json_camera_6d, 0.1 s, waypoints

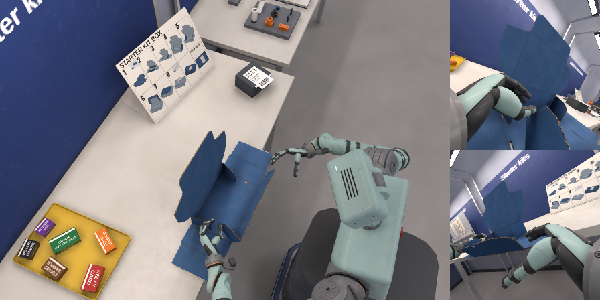R 233 71 1485, -50 83 -23, -86 -51 4, 81, tips 13 -11 103, 18 89 104, 3 89 106. L -32 259 1322, 38 -68 63, 87 50 1, 16, tips 13 -25 104, 17 -53 106, 3 -53 105. Base. Camera 2137, 0 -51 -86
{"right": {"position": [0.233, 0.071, 1.485], "rotation": [0.089, -0.220, -0.971, -0.861, -0.507, 0.036], "gripper": 0.081, "thumb": [0.013, -0.011, 0.103], "index": [0.018, 0.089, 0.104], "middle": [0.003, 0.089, 0.106]}, "left": {"position": [-0.032, 0.259, 1.322], "rotation": [0.318, -0.542, -0.778, 0.868, 0.497, 0.008], "gripper": 0.016, "thumb": [0.013, -0.025, 0.104], "index": [0.017, -0.053, 0.106], "middle": [0.003, -0.053, 0.105]}, "base": [0.000, 0.000, 0.000]}

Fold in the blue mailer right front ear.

{"right": {"position": [0.245, 0.095, 1.474], "rotation": [0.067, -0.245, -0.967, -0.874, -0.482, 0.061], "gripper": 0.081, "thumb": [0.014, -0.011, 0.103], "index": [0.018, 0.088, 0.105], "middle": [0.003, 0.089, 0.105]}, "left": {"position": [-0.034, 0.262, 1.326], "rotation": [0.294, -0.553, -0.780, 0.875, 0.484, -0.013], "gripper": 0.017, "thumb": [0.013, -0.025, 0.104], "index": [0.018, -0.054, 0.106], "middle": [0.001, -0.053, 0.106]}, "base": [0.000, 0.000, 0.000]}
